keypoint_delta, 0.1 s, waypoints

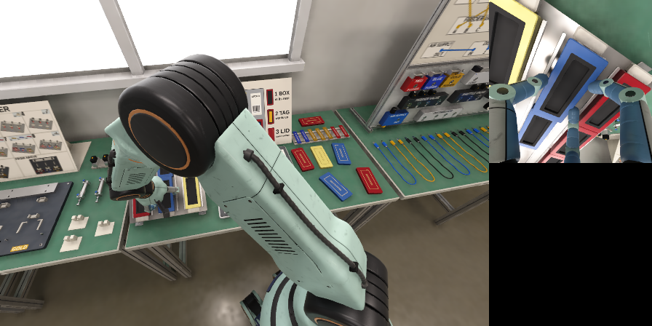R -297 619 360, -7 91 40, -98 0 -19, 58, tips 0 -43 147, 26 21 145, -27 22 145. Base. Head -34 51. Camera 1525, 0 77 63, 100 0 0

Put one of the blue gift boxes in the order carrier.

R508468487486501496515500502t500517496i494491497m506491497
